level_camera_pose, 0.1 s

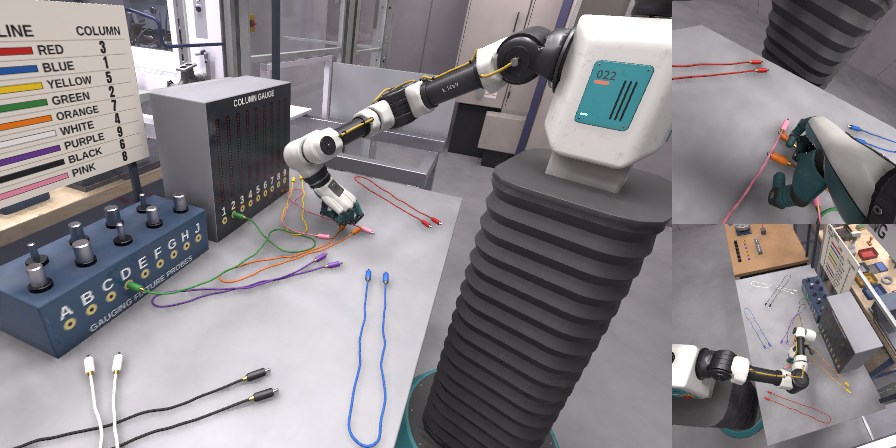R 49 490 904, 3 97 26, 93 7 -36, 25, tips 16 18 107, 17 73 107, 7 43 74, -10 40 66, -21 39 59. Base. Camera 515, 4 48 87, 100 -8 0
R512623476503597526593507464025t500500500i500500500m500500500r500500500l500500500 B500500500

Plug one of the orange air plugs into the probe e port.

R513624475506597524593503464013t501510499i500493500
